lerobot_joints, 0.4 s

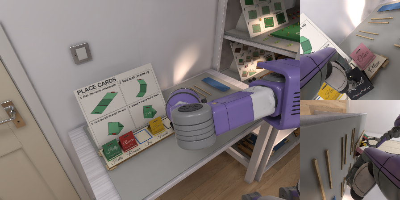R joints 97 49 -103 117 48 -7 -56, 462 15 871, 75 44 -50, -53 85 -4, 0, tips 22 44 81, 17 47 124, 6 44 74, -10 40 66. L joints 103 117 -100 132 51 -35 42, 329 437 893, 3 1 -100, -99 -14 -3, 11, tips 15 -33 124, 21 -59 125, 4 -59 125, -13 -56 121. Torso joints 412. Base. Camera -381 595 1531, 81 -4 -58, -11 -99 -9
{"right_j1.pos": 96.9, "right_j2.pos": 48.7, "right_j3.pos": -102.8, "right_j4.pos": 117.2, "right_j5.pos": 47.6, "right_j6.pos": -7.4, "right_j7.pos": -56.0, "right_grip.pos": 0, "right_thumb_x.pos": 21.5, "right_thumb_y.pos": 44.0, "right_thumb_z.pos": 80.5, "right_index_x.pos": 17.4, "right_index_y.pos": 47.5, "right_index_z.pos": 124.3, "right_middle_x.pos": 5.9, "right_middle_y.pos": 43.8, "right_middle_z.pos": 74.4, "right_ring_x.pos": -9.7, "right_ring_y.pos": 39.8, "right_ring_z.pos": 66.4, "left_j1.pos": 102.9, "left_j2.pos": 116.8, "left_j3.pos": -100.4, "left_j4.pos": 131.9, "left_j5.pos": 51.4, "left_j6.pos": -35.3, "left_j7.pos": 42.5, "left_grip.pos": 11, "left_thumb_x.pos": 15.2, "left_thumb_y.pos": -33.0, "left_thumb_z.pos": 124.2, "left_index_x.pos": 21.2, "left_index_y.pos": -58.9, "left_index_z.pos": 125.0, "left_middle_x.pos": 4.5, "left_middle_y.pos": -58.7, "left_middle_z.pos": 125.3, "left_ring_x.pos": -12.7, "left_ring_y.pos": -56.1, "left_ring_z.pos": 121.0, "t1.pos": 411.5, "forward.pos": 0.0, "left.pos": 0.0, "turn_left.pos": 0.0}

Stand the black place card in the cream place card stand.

{"right_j1.pos": 97.0, "right_j2.pos": 48.7, "right_j3.pos": -102.8, "right_j4.pos": 117.2, "right_j5.pos": 47.6, "right_j6.pos": -7.4, "right_j7.pos": -56.0, "right_grip.pos": 0, "right_thumb_x.pos": 21.5, "right_thumb_y.pos": 44.1, "right_thumb_z.pos": 80.6, "right_index_x.pos": 17.4, "right_index_y.pos": 47.2, "right_index_z.pos": 124.8, "right_middle_x.pos": 5.9, "right_middle_y.pos": 43.7, "right_middle_z.pos": 75.0, "right_ring_x.pos": -9.7, "right_ring_y.pos": 39.8, "right_ring_z.pos": 66.4, "left_j1.pos": 105.5, "left_j2.pos": 115.8, "left_j3.pos": -101.8, "left_j4.pos": 132.6, "left_j5.pos": 45.9, "left_j6.pos": -41.2, "left_j7.pos": 52.6, "left_grip.pos": 0, "left_thumb_x.pos": 15.9, "left_thumb_y.pos": -40.1, "left_thumb_z.pos": 122.1, "left_index_x.pos": 20.8, "left_index_y.pos": -55.0, "left_index_z.pos": 123.9, "left_middle_x.pos": 4.5, "left_middle_y.pos": -56.2, "left_middle_z.pos": 124.2, "left_ring_x.pos": -12.7, "left_ring_y.pos": -55.7, "left_ring_z.pos": 120.8, "t1.pos": 411.5, "forward.pos": 0.0, "left.pos": 0.0, "turn_left.pos": 0.0}
